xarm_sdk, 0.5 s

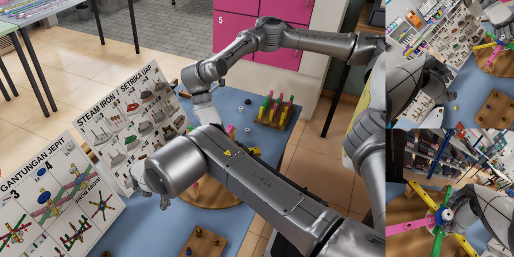R 499 208 121, 0 0 -100, -76 65 0, 45, tips 14 20 134, 26 81 135, 7 81 135, -11 44 71. L 483 533 244, 0 0 -100, -92 40 0, 32, tips 15 -27 134, 25 -75 135, 7 -75 135, -11 -44 71. Base. Camera 205 849 804, 38 -65 -66, -87 -48 -2
right.set_servo_cartesian([498.8, 208.2, 121.2, -180.0, 0.0, -130.5])
right.set_gripper_position(369)
right.move_thumb(13.6, 19.9, 133.8)
right.move_index(25.9, 81.2, 135.1)
right.move_middle(6.9, 80.9, 135.2)
right.move_ring(-10.6, 43.5, 71.3)
left.set_servo_cartesian([483.2, 532.7, 244.1, -179.9, 0.1, -113.6])
left.set_gripper_position(264)
left.move_thumb(14.6, -26.5, 134.2)
left.move_index(25.3, -74.8, 135.1)
left.move_middle(6.7, -75.2, 135.4)
left.move_ring(-10.8, -43.6, 71.4)
base.move(0.0, 0.0, 0.0)

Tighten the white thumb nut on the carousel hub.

right.set_servo_cartesian([499.0, 208.2, 120.7, -180.0, 0.0, -130.5])
right.set_gripper_position(276)
right.move_thumb(14.9, 25.9, 133.8)
right.move_index(25.9, 74.8, 135.1)
right.move_middle(6.9, 73.4, 135.2)
right.move_ring(-10.6, 43.6, 70.9)
left.set_servo_cartesian([483.4, 532.7, 243.9, -179.8, 0.1, -113.6])
left.set_gripper_position(263)
left.move_thumb(14.4, -25.8, 134.2)
left.move_index(25.3, -74.0, 135.1)
left.move_middle(6.7, -75.6, 135.4)
left.move_ring(-10.8, -43.6, 71.5)
